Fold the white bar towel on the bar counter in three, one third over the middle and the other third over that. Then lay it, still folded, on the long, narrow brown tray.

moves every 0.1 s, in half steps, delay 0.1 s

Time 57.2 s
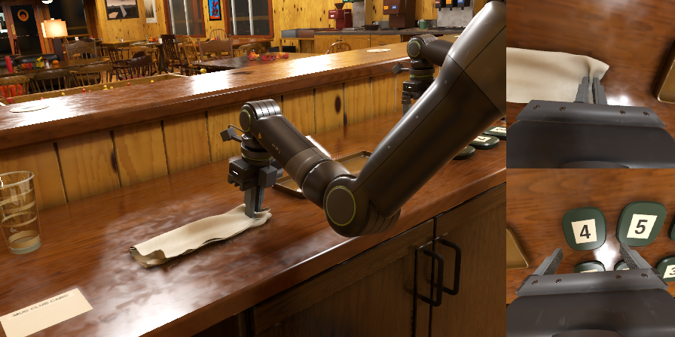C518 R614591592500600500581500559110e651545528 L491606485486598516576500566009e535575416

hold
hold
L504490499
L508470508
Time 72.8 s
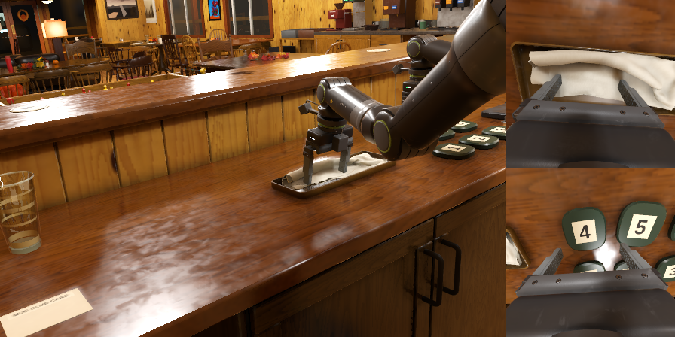C518 R614591592500600500581500559110e651546528 L538605531489598514580500560110e563559453

L512504479498488500500
L511504483500490500500
L508504488
L504504491
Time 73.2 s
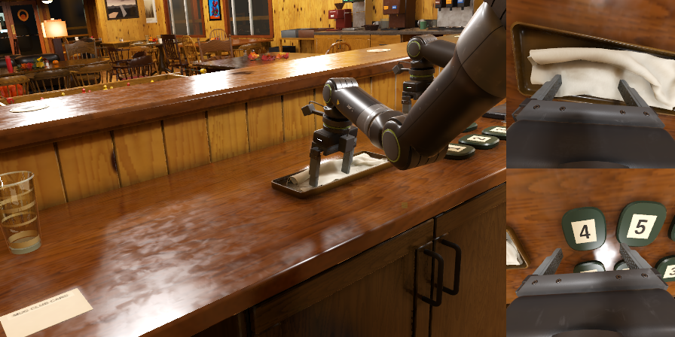C518 R614591592500600500581500559110e651546528 L539605529488598514575500566110e566561451

hold
hold
L499496496
L495488497498502498500
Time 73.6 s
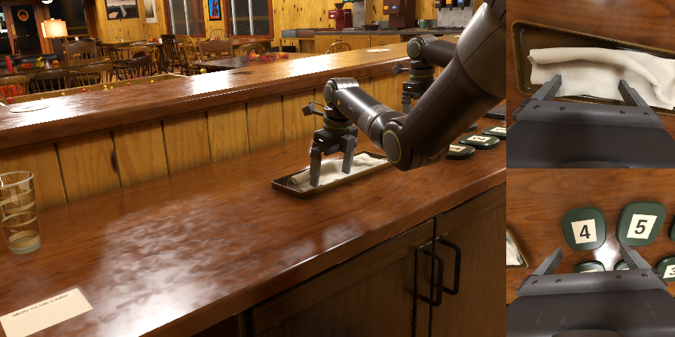C518 R614591592500600500581500559110e651546528 L539605529488598513575500566110e565561451

L487486505500504498500
L479488515500504500500
L473490518500504500500
L475494518500504500500
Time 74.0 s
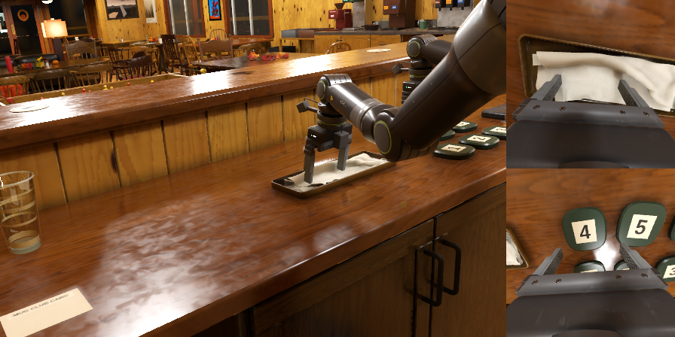C518 R614591592500600500581500559110e651546528 L535603532489599513577500563110e561556454

L477498517502506500500
L479500517502506500500
L481502514500504500500
L484500510500504500500
